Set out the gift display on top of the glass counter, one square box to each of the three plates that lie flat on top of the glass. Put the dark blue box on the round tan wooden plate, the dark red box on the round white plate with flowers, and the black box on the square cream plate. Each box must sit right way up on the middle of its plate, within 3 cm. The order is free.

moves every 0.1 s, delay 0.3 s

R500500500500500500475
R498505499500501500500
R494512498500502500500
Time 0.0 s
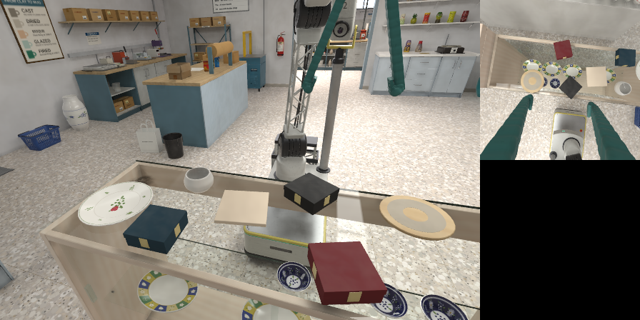C529 R574546417500600500405500532190e574492535

R488522496500505500500
R482532493500509500500
R479540492500512500500
R479543491499514500500
R481542492499516501500
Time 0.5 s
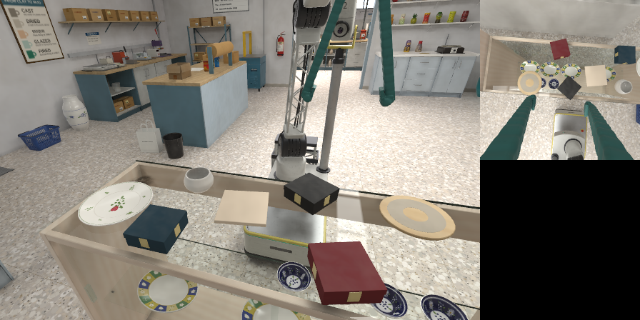C529 R569555415500600501408500539165e572492536

R482542493499517501500
R484543494499517501500
R485543496499516501500
R487544496499515501500
R488544497499513501500
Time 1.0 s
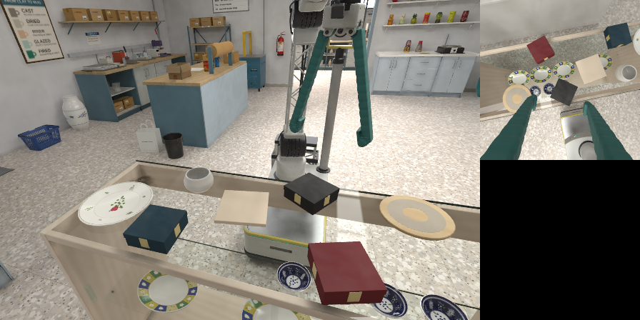C529 R560577411501600501422500562165e570492536

R492540498499510501500
R495533499499507501500
R498523500499504501500
R499515501499502501500
R500508501
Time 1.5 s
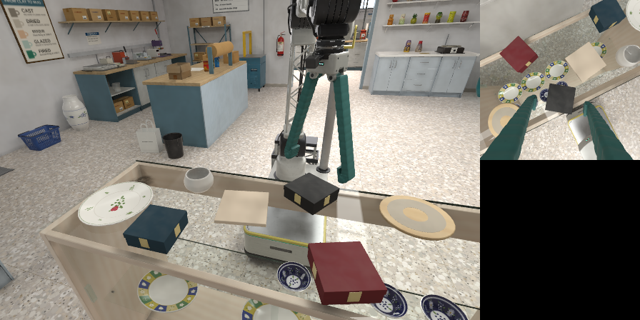C529 R554600409501600501439499579165e568492535

hold
hold
hold
hold
R500507500
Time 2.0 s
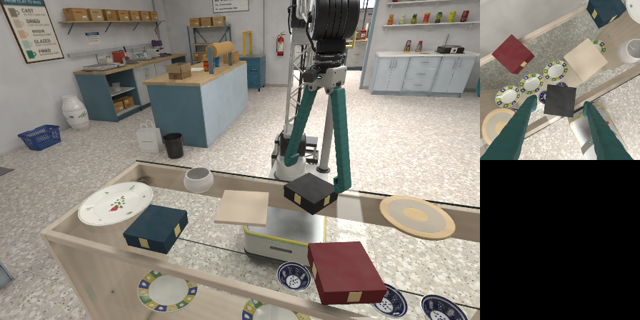C529 R554606409500600500441500581165e568492536

R499515500
R497521501
R496523501500500500460
R497522501499500500460
R499519501499500500460
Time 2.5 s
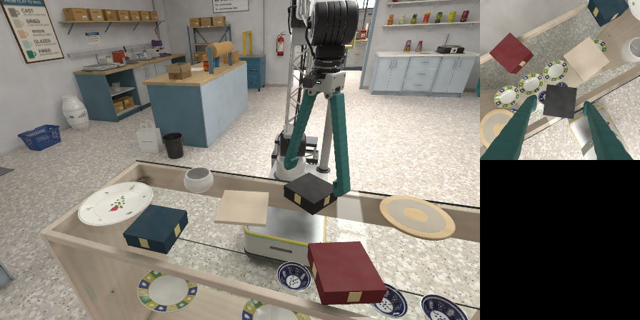C529 R553610409500600500441500581165e568492536

R500513501
R501509500500500500460
R501504500500500500461
hold
hold
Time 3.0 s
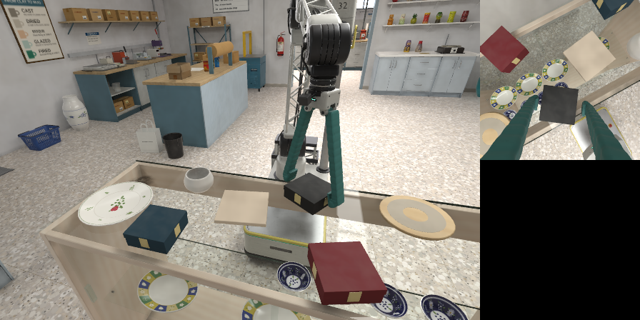C529 R552620409500600500441500581150e568492535

hold
hold
hold
hold
hold
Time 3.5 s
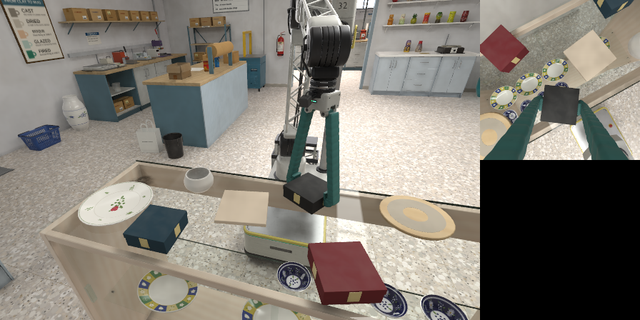C529 R553621409500600500441500581121e568492535

R499491500
R497481500
R491471499500503500500
R486468498500506500500
R483474498501507500500
R483484498501507501500
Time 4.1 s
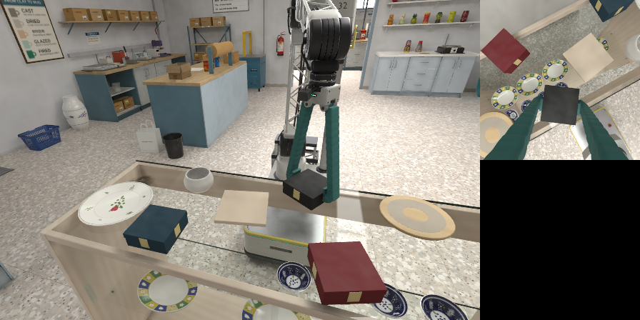C529 R552615409500600500441500581120e568492536

R488493498
hold
hold
R501499500
hold
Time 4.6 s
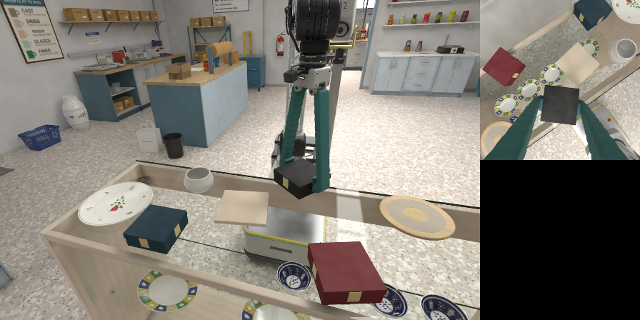C529 R544606408500600500450500587120e565492534

hold
R493497499500504499500
R485494498500507500500
R475492496500511500500
R468492496500514500500
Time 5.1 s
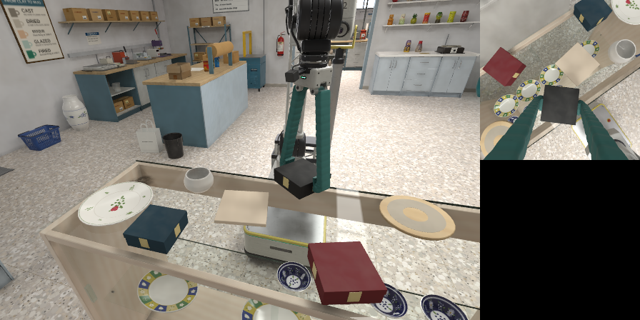C529 R543605407500600500452500588120e565492534

R464495495500516500500
R463497494500517501500
R463499495500518502500
R463500496500518502500
R460503496500517502500
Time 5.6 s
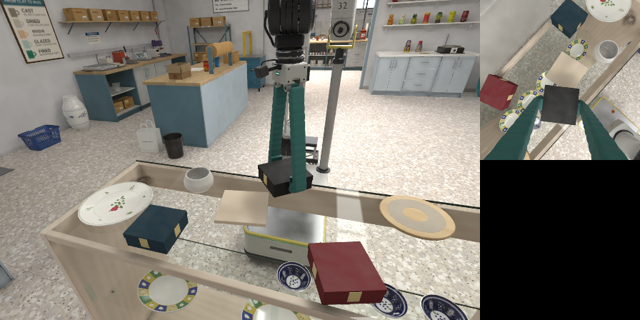C529 R529602404502600500473500596120e560494529

R458507495500517501500
R460512494500515501500
R465517494500512502500
R477520496500507502500
R489521498500503502500
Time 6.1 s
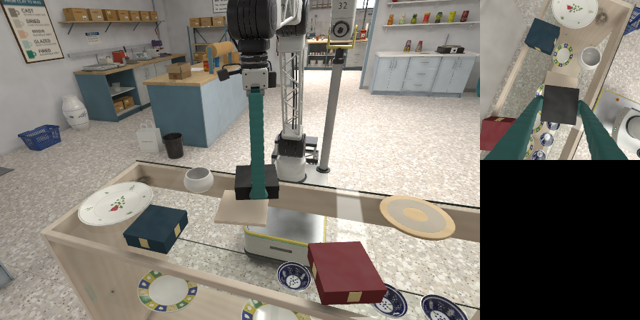C529 R505605400502600500508500600120e549499520

R498517500
R501513501
R501509501
R501507501500500500540
R500504500500500500540
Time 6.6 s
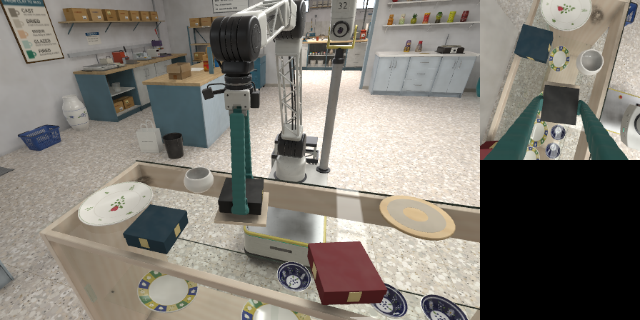C529 R499615399500600501515499599120e547500517

R500502500500500500540
R500501500500500500540
R500500500499500500540
R500500500500500500540
hold
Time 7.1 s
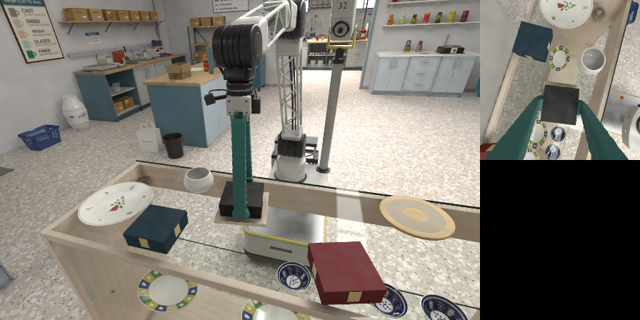C529 R499618399500600500515500599125e547500517

hold
hold
hold
hold
R500490500
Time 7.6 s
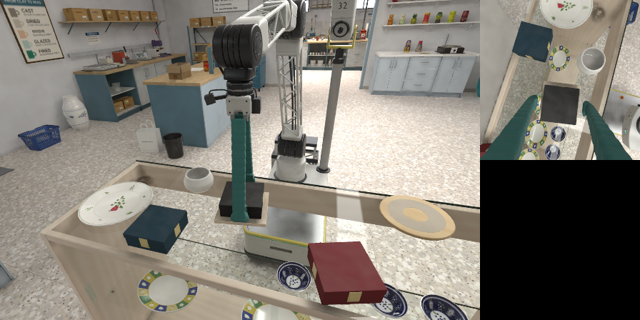C529 R499618399500600500515500599164e547500517

R500479499
R503465495
R507458489
R517462477500499500500
R526474464500497499500
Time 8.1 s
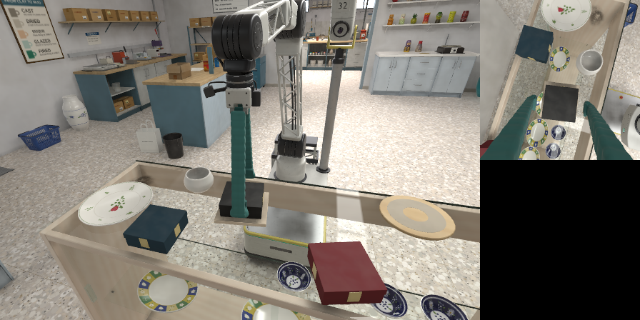C529 R500609398500600500515500599165e548500517

R532486457500497499500
R532495456500497499500
R533499455500496499500
R532502454500496499500
R533502454499496499500
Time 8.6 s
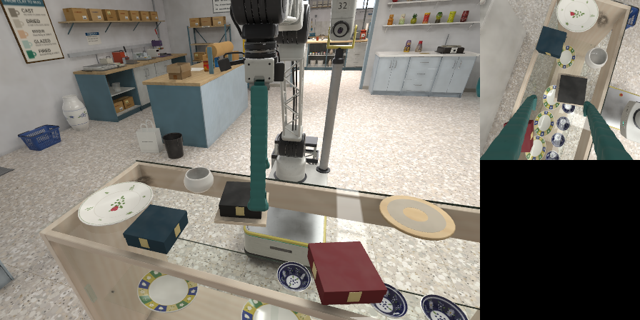C529 R514596381499600500511500599165e550506503

R533502455499496499500
R533502456499497499500
R533505456499497499500
R533506457499497499500
R532509459500497499500
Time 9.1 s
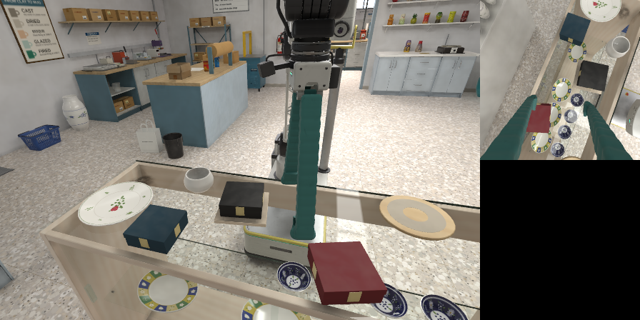C529 R533596357499600501504499600165e556519481

R527513465
R520517473499498499500
R513516484
R507513492
R503508497
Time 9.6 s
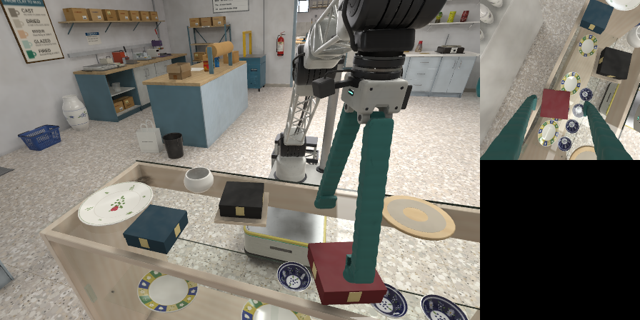C529 R549602339499600501500499600165e562535460

hold
hold
hold
R500507500
R501515500
